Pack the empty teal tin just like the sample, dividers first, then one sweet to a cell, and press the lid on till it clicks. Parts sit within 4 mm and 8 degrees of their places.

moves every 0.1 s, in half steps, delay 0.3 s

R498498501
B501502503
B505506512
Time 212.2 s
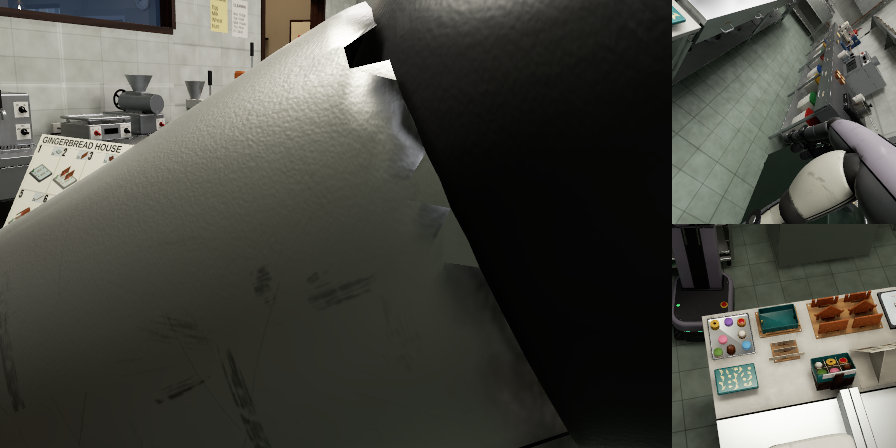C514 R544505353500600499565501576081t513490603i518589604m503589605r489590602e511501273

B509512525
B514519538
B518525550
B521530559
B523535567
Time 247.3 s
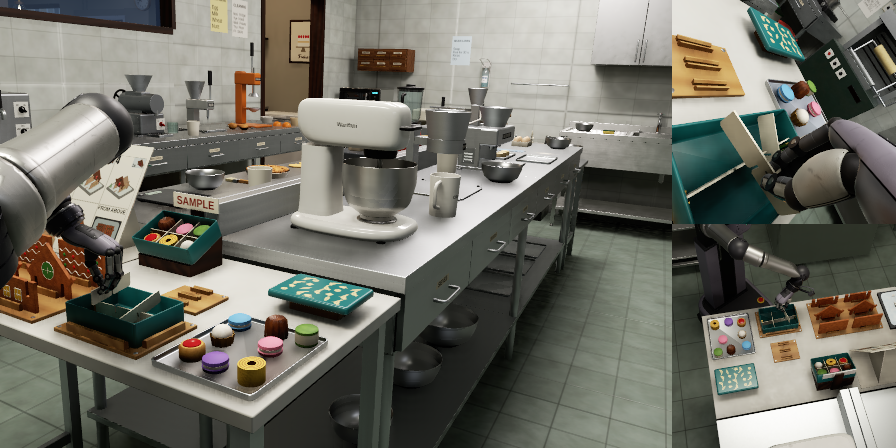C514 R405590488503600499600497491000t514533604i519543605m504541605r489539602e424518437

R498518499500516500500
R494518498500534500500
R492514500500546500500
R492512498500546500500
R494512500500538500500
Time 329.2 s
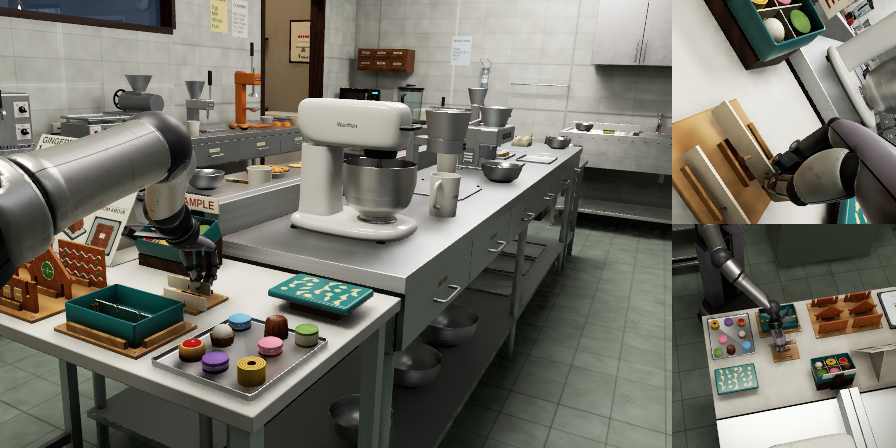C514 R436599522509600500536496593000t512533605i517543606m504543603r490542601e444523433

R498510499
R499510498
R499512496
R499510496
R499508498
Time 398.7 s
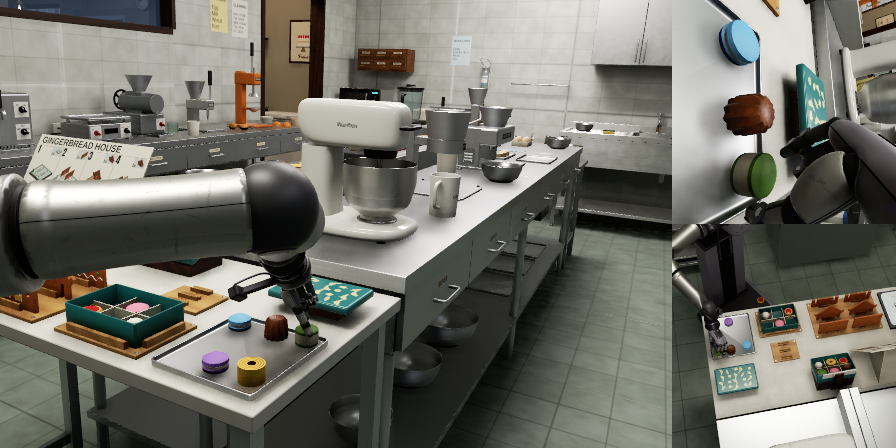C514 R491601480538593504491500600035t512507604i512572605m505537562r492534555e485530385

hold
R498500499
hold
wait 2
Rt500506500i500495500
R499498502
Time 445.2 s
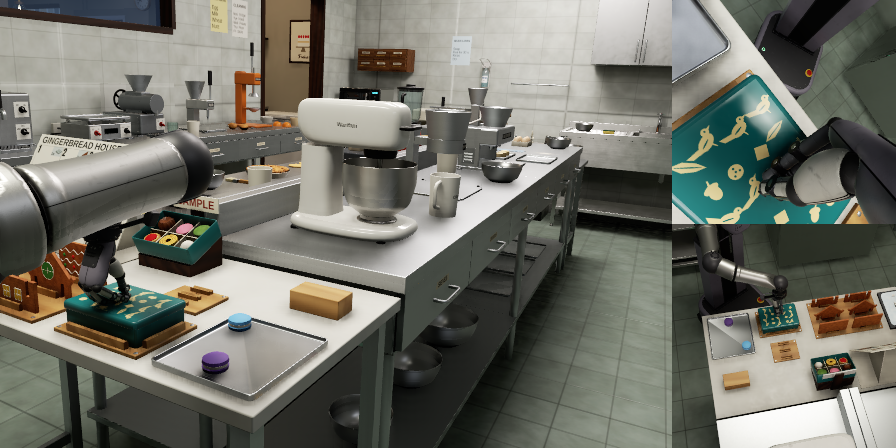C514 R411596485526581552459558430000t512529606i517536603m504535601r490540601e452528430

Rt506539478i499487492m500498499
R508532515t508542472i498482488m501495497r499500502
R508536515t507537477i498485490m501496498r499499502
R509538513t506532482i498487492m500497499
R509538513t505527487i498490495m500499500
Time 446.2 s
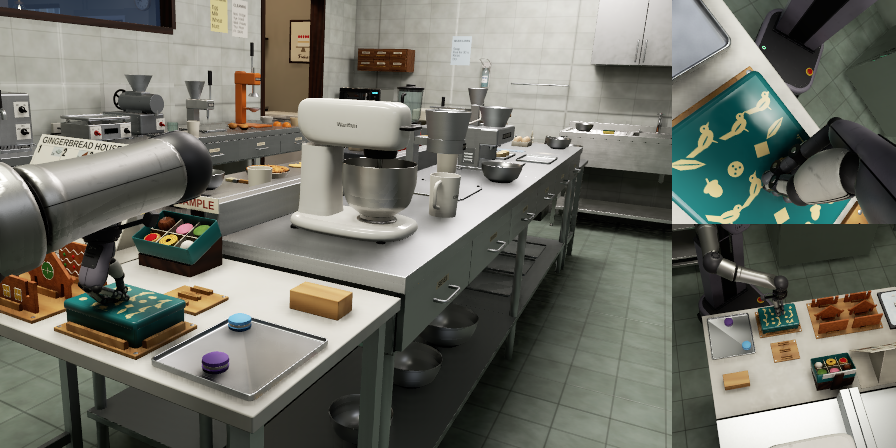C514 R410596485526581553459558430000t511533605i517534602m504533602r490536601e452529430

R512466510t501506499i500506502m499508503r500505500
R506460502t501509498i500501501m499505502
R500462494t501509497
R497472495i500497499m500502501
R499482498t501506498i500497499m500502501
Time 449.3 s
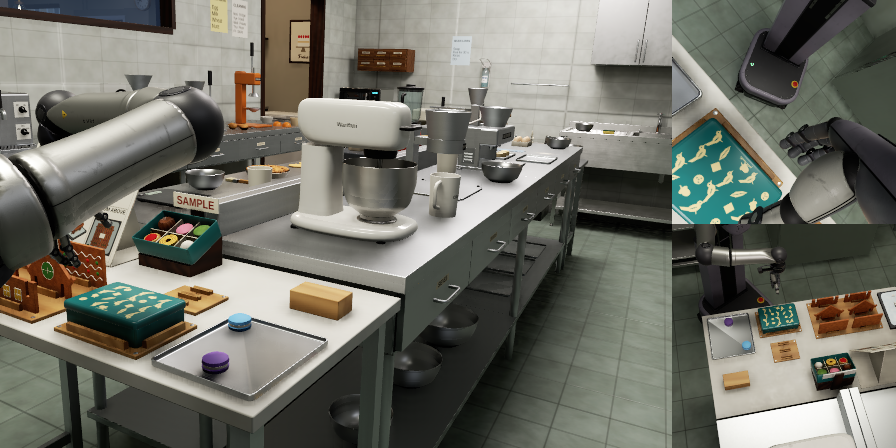C514 R404566472527582551459558429070t512498605i518581606m503581605r489581602e456515424

hold
hold
hold
hold
hold
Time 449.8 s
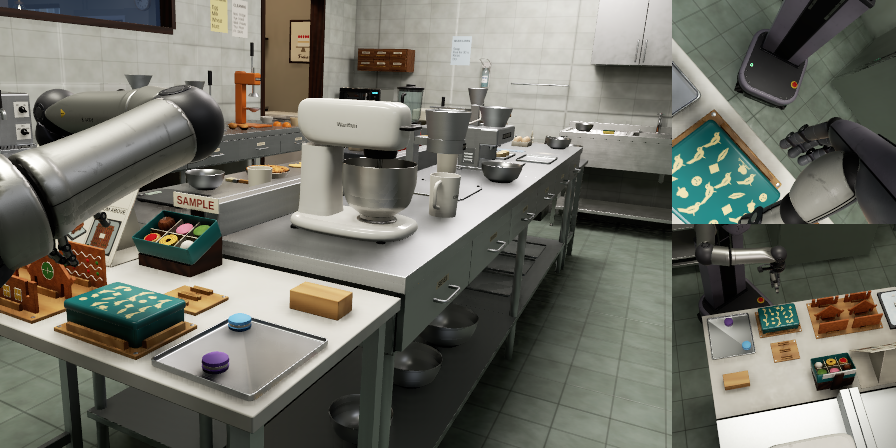C514 R404566472527582551459558429070t512498605i518581606m503581605r489581602e456514424

hold
hold
hold
hold
hold
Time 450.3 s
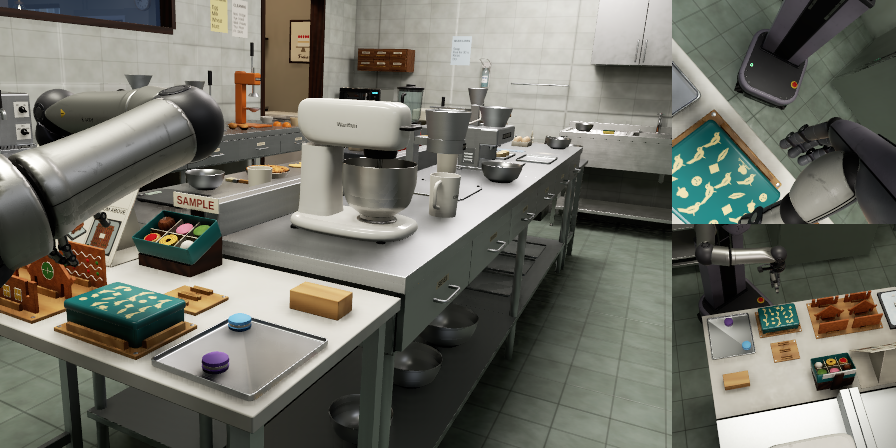C514 R404566472527582551459558429070t512498605i518581606m503581605r489581602e456514424

done
